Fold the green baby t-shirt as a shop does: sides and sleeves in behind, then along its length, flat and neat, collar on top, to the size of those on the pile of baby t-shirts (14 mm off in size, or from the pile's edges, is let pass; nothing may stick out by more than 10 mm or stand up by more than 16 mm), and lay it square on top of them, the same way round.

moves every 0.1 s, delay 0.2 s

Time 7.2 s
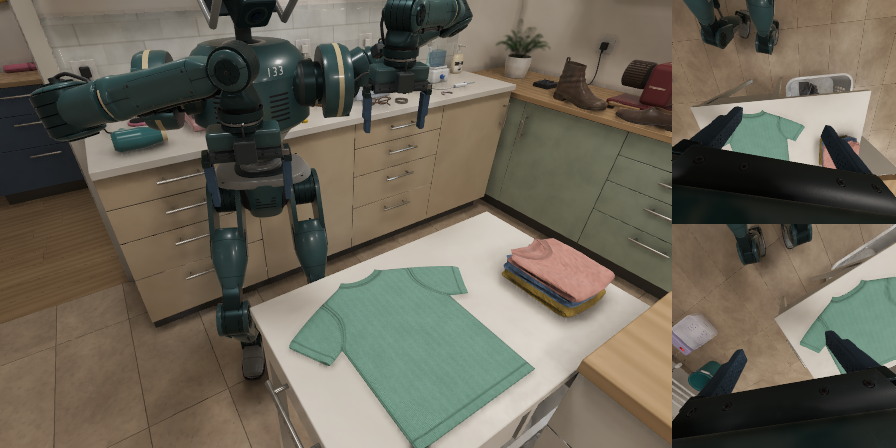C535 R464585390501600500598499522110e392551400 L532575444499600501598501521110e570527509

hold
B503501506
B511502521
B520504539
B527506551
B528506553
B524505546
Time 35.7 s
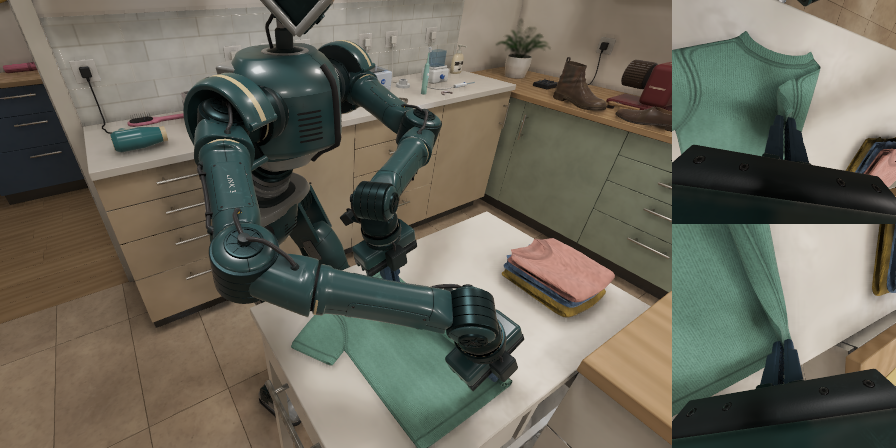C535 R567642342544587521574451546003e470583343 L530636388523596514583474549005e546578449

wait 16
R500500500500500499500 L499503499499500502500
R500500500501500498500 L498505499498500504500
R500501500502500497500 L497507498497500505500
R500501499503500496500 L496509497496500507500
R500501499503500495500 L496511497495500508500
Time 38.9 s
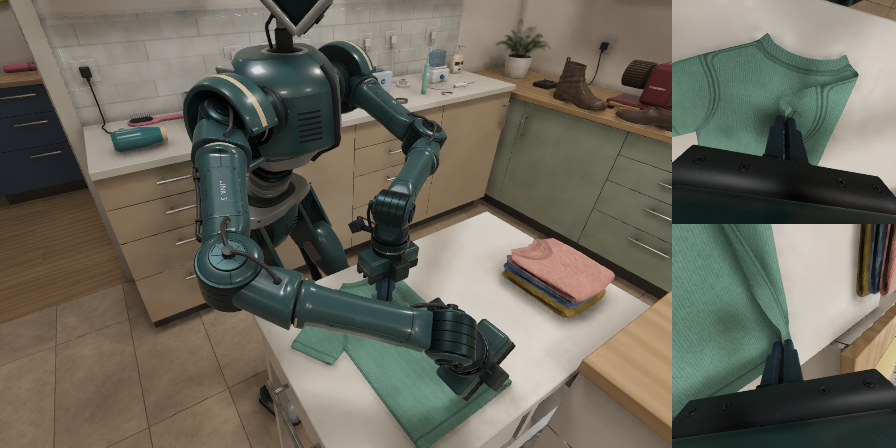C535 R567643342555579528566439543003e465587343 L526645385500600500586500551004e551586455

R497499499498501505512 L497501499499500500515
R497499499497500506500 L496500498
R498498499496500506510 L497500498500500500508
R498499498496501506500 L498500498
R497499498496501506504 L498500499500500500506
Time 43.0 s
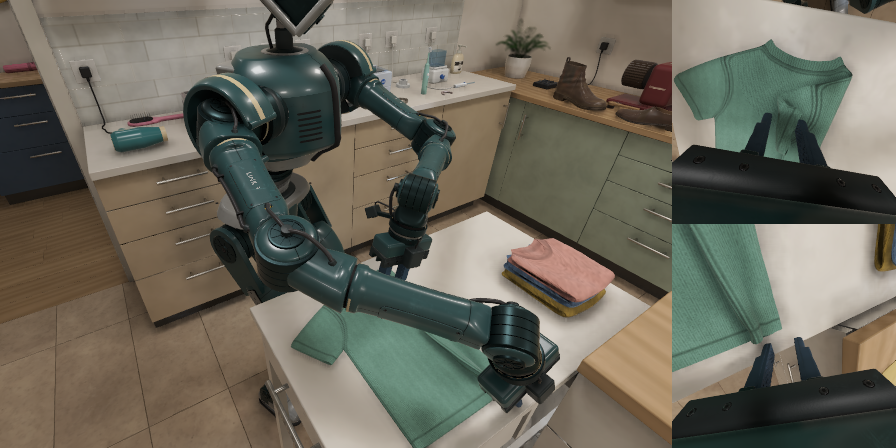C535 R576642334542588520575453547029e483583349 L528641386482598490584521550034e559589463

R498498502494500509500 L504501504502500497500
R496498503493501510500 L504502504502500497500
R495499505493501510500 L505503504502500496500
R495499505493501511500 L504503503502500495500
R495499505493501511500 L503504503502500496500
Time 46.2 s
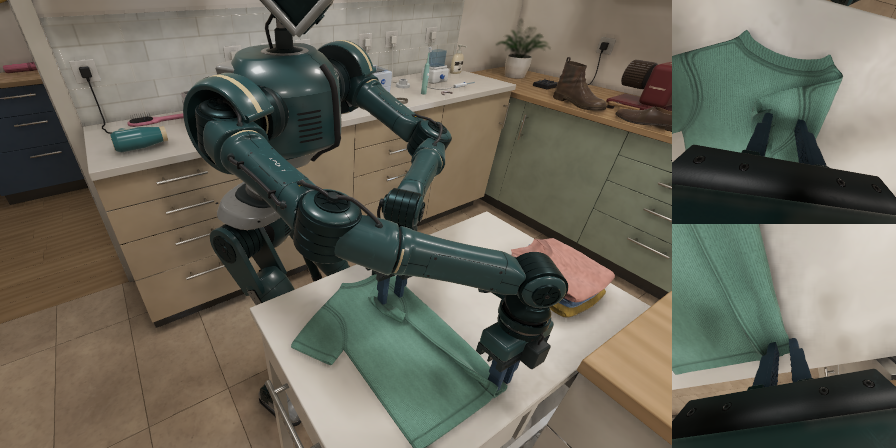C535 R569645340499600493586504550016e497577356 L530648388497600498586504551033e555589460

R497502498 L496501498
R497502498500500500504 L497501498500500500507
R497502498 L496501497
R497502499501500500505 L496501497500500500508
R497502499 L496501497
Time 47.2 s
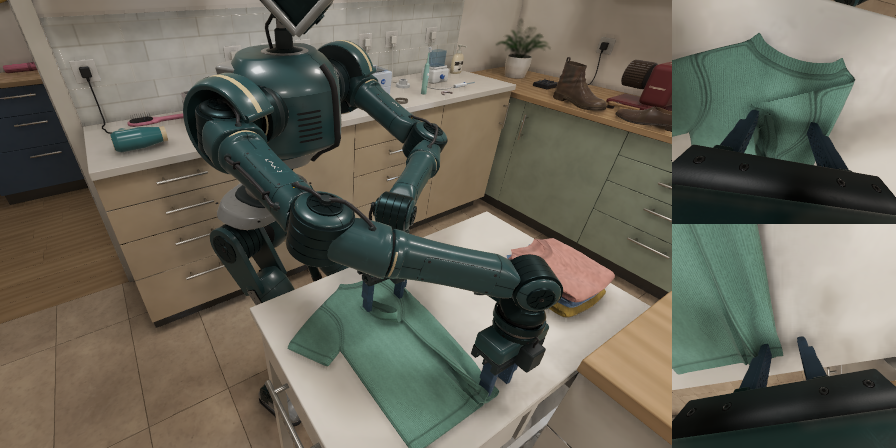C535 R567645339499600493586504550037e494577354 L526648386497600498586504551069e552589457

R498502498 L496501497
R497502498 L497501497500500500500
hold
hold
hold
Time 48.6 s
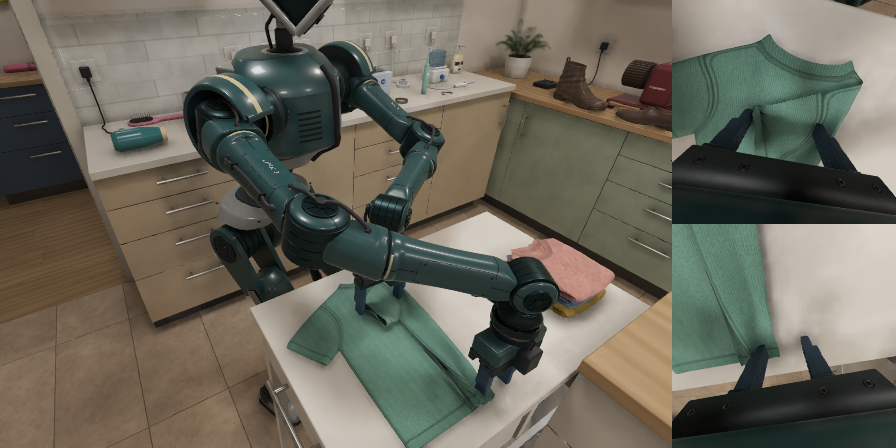C535 R566645338500600494586503550046e493577353 L524648385497600499586503550084e550589456

R506502504502500497500
R506502504502500497500
R506502504
R506503504
R507502505
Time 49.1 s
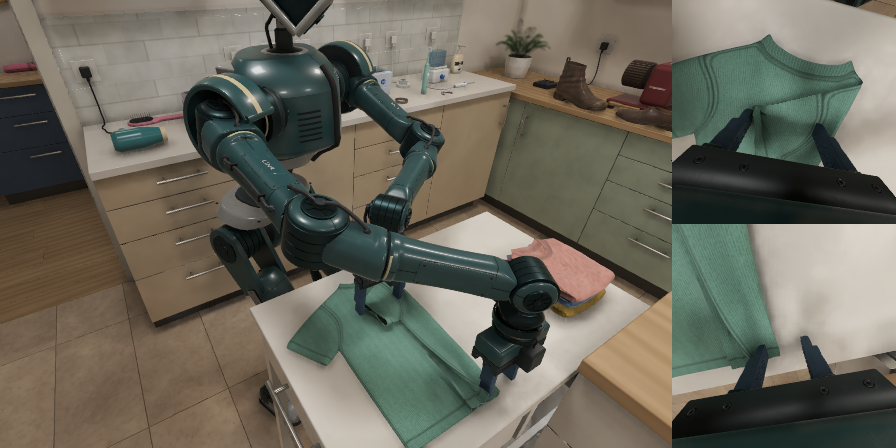C535 R568645340505600497586497550046e493577353 L524648385497600499586503550084e550589456

R507502505
R507502505
R506502504
R506502504
R505502503
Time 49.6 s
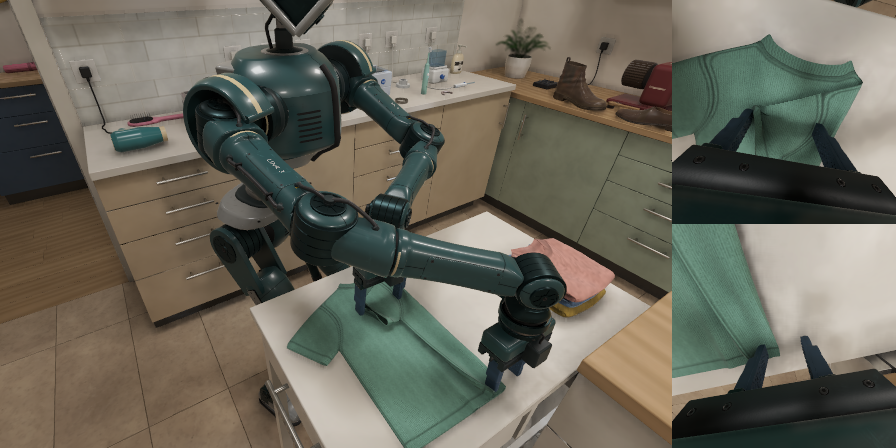C535 R572645342505600497586497550046e496577355 L524648385497600499586503551084e550589456

R505502503
R504502503
hold
hold
hold
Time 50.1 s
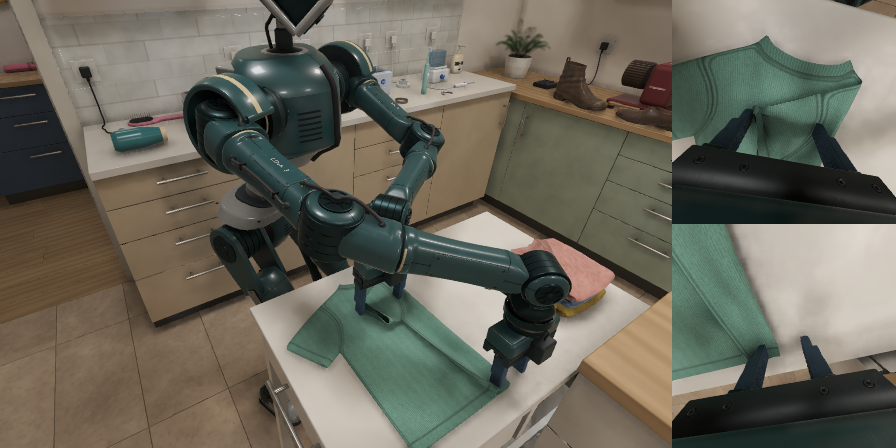C535 R574645343505600497586497550046e498577357 L524648385497600499586503551084e550589456

R500499500 L500498500
R500496500 L500495500
R501494500 L500493500
R501491500501499499500 L500491500
R500490500 L500490500
R499489500500500500480 L501489500500500500460
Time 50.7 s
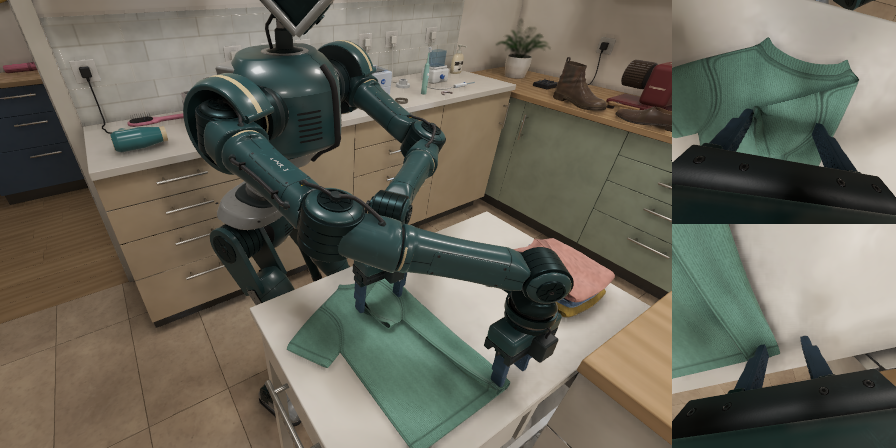C535 R574643343505600498586497550046e498577357 L524646385497600498586503550084e551588456

R498487499 L501488501500500500460
R495486498 L502486501500499500460
R489484495 L504484502500500500460
R483482493500500501500 L507482503500500499464
R476480491 L509480504
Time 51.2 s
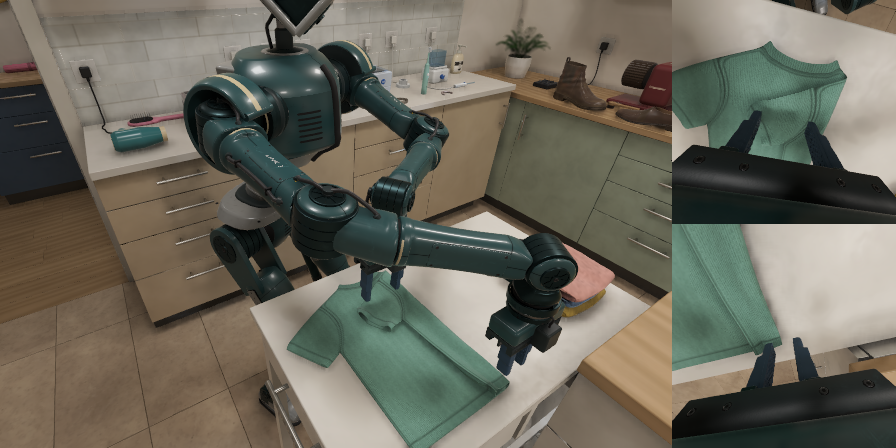C535 R572636342506600498586496551026e496574354 L524639385497600498586504551057e552585456

R471480489500500501500 L510480505501500499500
R466480488500500502500 L513479506
R464481488 L515478507
R465481489 L516478507501500499500
R465483491501500502500 L515480506
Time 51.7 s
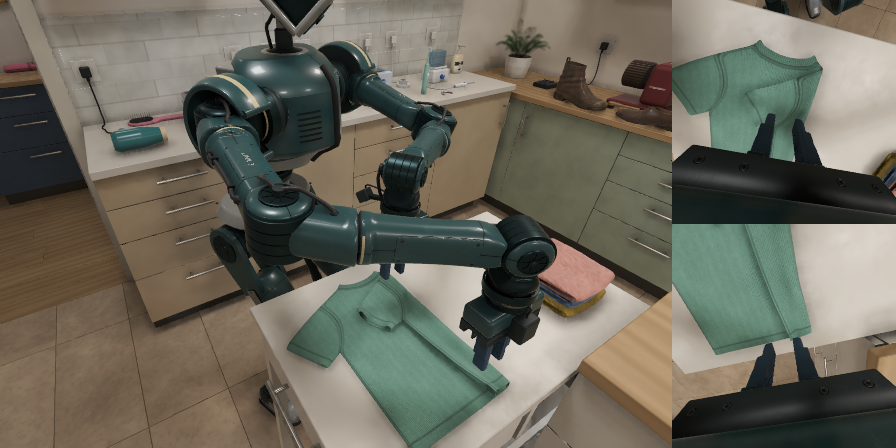C535 R557626337504600497586498551026e482568345 L530628387498600499586502551026e556579457

R465486493 L514482505
R463487494501500501500 L515483505501500499500
R460487495501500501500 L514485504
R458487497 L512487503e506486505
R458488500501500501500 L512488503e506486505
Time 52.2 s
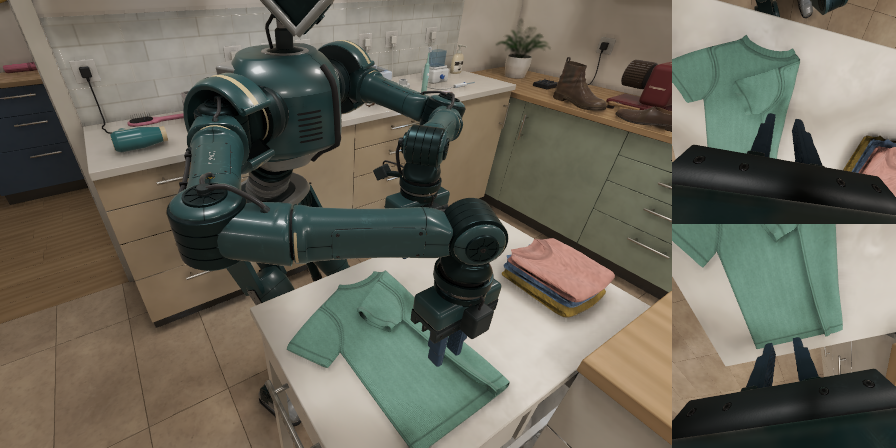C535 R538617333502600498586499551026e463565339 L538618390500600500586500551026e561573460

R459490502502500501500 L513488503
R461492504 L512488502
R463494506 L512489501
R467496509501500501500 L512490501
R472497511 L512490500
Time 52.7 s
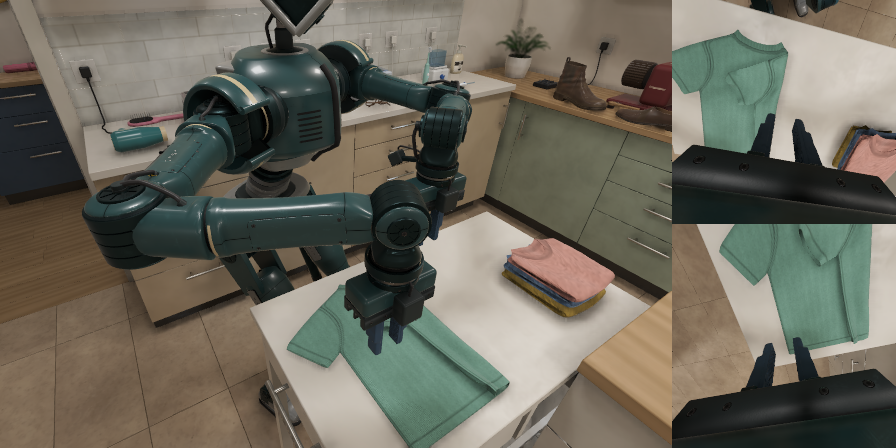C535 R516612335502600500586499551026e442563338 L545611391500600500586500551026e564567462

R476499513 L512491500
R477500514 L511492500
R478500515 L511493500
R479500516 L510494499
R480500517 L510495499
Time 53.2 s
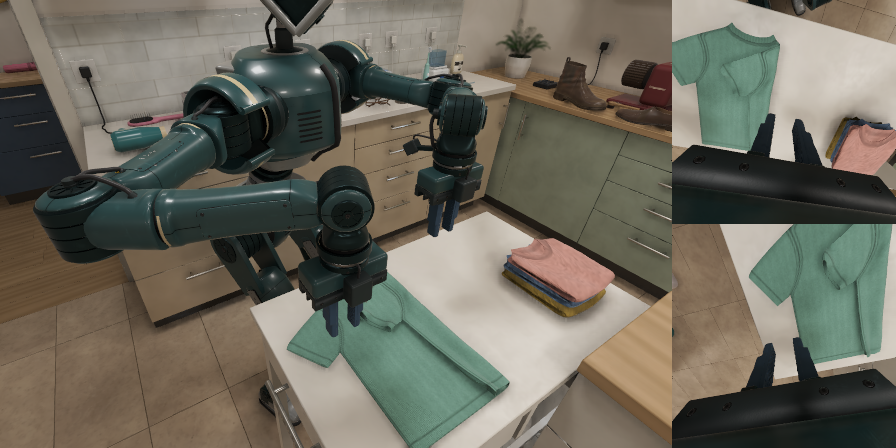C535 R501611341501600500586499551026e427563340 L551606391499600500586501551026e565564464

R482500516 L509495499
R484500516 L509496499
R487500516 L508497499
R489499515 L507498499
R490499513 L506499499
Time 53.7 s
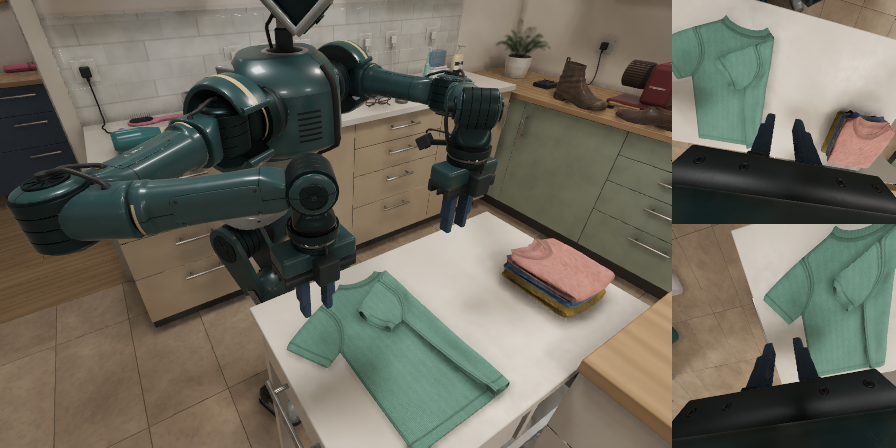C535 R492611351501600500586499551026e418563344 L556603391499600500586501551026e565562464

R494500508 L503499499
hold
hold
hold
hold
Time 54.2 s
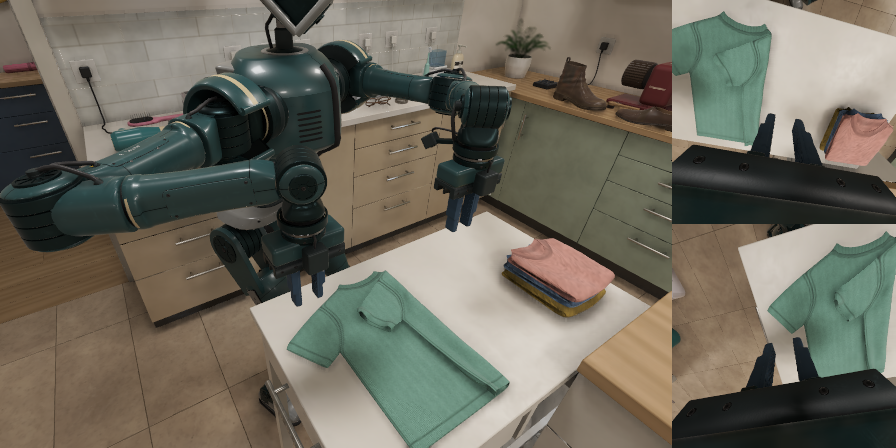C535 R489611355501600500586499551026e414563345 L558603390499600500586501551026e565561464

R501500500 L501500501 B500500499
R502500501 L502500502 B500500498
R503500501 L502500502 B500500496
R504500501500499500500 L502500503500499500500 B500500495
R505500500 L503500504500498500500 B500500494
R505500501500498500500 L504500505 B500500494
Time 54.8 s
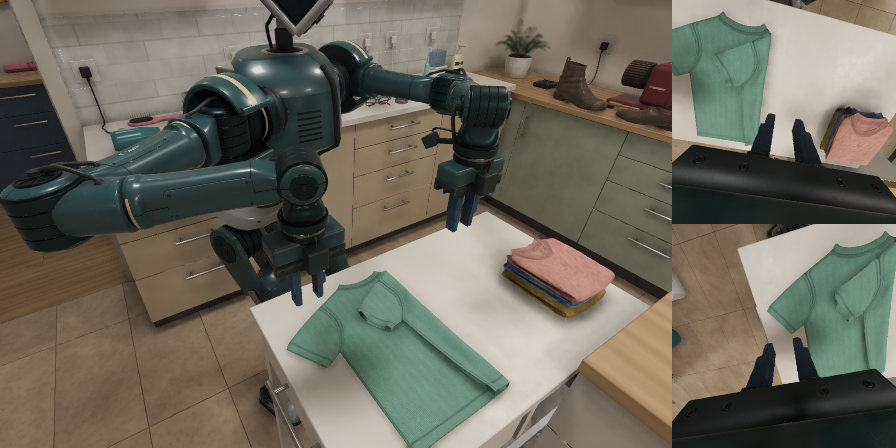C535 R489611355501600500586499551026e414563345 L558603390500600500586501550026e565561464

R506500502 L505500505500499500500 B500500492
R507500502500498500500 L505500506500498500500 B500500491
R508500502500498500500 L506501506500498500500 B500500490
R509500502500498500500 L506500507500498500500 B500500489
R510500502500498500500 L506500508500497500500 B500500488
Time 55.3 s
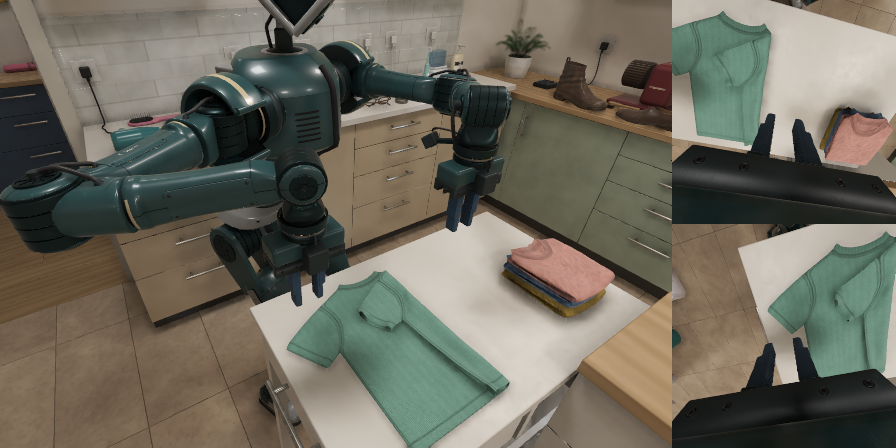C535 R489611355500600500586499551026e414563345 L558603391500600500586500551026e567562463

R511500502500497500500 L507500509500497500500 B500500487
R511500502500497500500 L508500509500497500500 B500500486
R512500503500497500500 L509500510500497500500 B500500485
R513500503500497500500 L508500511500497500500 B500500484
R514500503500497500500 L509500511500497500500 B500500483
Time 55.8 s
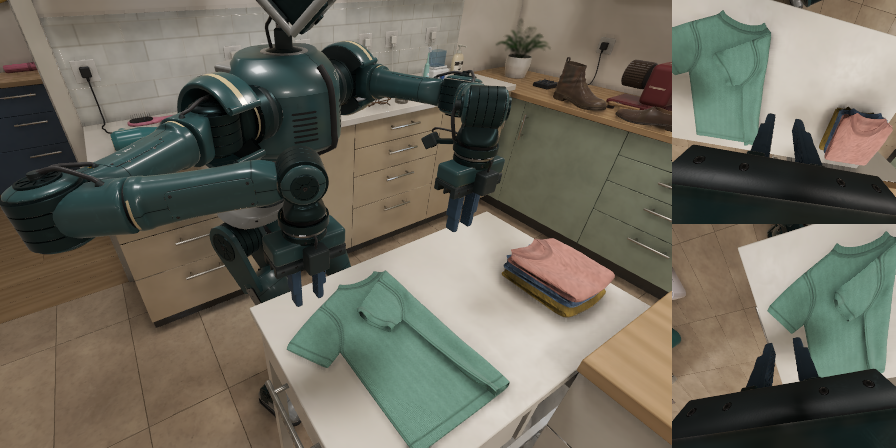C535 R489611355500600500586500551026e415563345 L558603391500600499586500551026e570562463

R514501504500496500500 L510500511500497500500 B500500482
R515501504500496500500 L511500512500496500500 B500500482
R515500503500496500500 L510500513501496500500 B500500481
R516500503500496499500 L511500514501496500500 B500500480
R517500504500496499500 L511500514500496500500 B500500479
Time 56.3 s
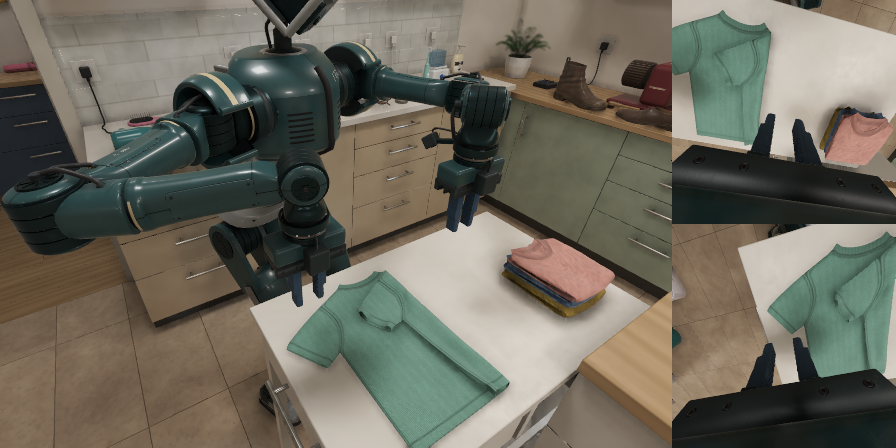C535 R489611355500600500586500551026e415564345 L558603391500600500586500551026e575563462

R517500505500496500500 L512500514500496500500 B500500479
R518500504500496500500 L512500514500495500500 B500500478
R518500504500495500500 L512500515500495500500 B500500478
R518500504500495500500 L512500515500495500500 B500500477
R519500504500495500500 L513500515500496500500 B500500476
